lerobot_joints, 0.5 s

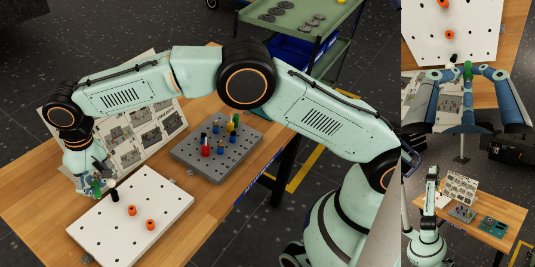R joints -37 48 56 -5 70 -18, 514 393 980, 0 0 -100, 56 83 1, 15, tips 0 -16 145, 14 7 146, -13 7 146. Torso joints 281. Base. Camera 4 610 1619, 45 -57 -69, -78 -63 1
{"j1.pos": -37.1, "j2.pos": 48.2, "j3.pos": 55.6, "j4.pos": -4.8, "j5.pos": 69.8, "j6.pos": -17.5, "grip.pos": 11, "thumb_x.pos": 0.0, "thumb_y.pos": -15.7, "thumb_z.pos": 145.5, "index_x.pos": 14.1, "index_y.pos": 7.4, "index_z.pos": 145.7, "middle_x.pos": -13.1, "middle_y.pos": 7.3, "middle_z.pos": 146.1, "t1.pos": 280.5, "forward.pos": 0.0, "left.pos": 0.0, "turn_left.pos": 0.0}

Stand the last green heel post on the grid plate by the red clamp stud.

{"j1.pos": -30.9, "j2.pos": 32.4, "j3.pos": 78.1, "j4.pos": -4.3, "j5.pos": 63.0, "j6.pos": -16.4, "grip.pos": 0, "thumb_x.pos": 0.0, "thumb_y.pos": -9.3, "thumb_z.pos": 142.4, "index_x.pos": 3.9, "index_y.pos": 1.8, "index_z.pos": 140.6, "middle_x.pos": -3.3, "middle_y.pos": 2.4, "middle_z.pos": 141.1, "t1.pos": 280.5, "forward.pos": -0.1, "left.pos": 0.1, "turn_left.pos": 0.0}
